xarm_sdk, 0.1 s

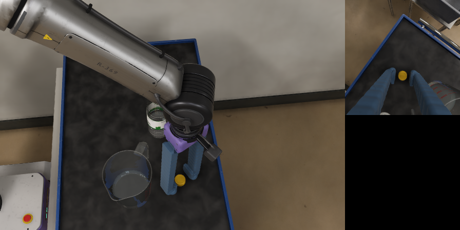R 897 -219 986, 0 0 -100, -87 -49 0, 46. Camera 820 -535 1897, 8 49 -87, 99 -12 2
arm.set_servo_cartesian([896.8, -219.5, 985.9, 179.9, 0.0, -60.5])
arm.set_gripper_position(207)

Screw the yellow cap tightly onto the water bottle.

arm.set_servo_cartesian([896.9, -219.4, 985.9, 179.8, 0.0, -60.5])
arm.set_gripper_position(82)
